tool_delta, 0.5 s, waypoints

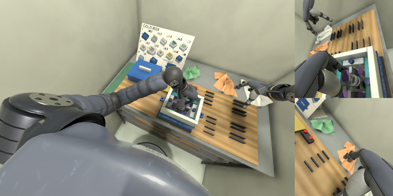R 504 483 287, 0 100 0, 11 0 99, 96, tips 15 -12 123, 24 106 124, 6 107 125, -10 40 66, -21 39 59. L 197 497 256, -2 100 1, -100 -2 -3, 7, tips 15 -32 125, 15 -63 125, 7 -45 63, -10 -43 56, -22 -42 51. Base. Camera 684, 0 87 50, 100 0 0

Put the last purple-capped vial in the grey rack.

R500500500t500500500i500500500m500500500r500500500l500500500 L501498564501500500493t502484495i502515495m500500500r500501500l501501500 B500500500
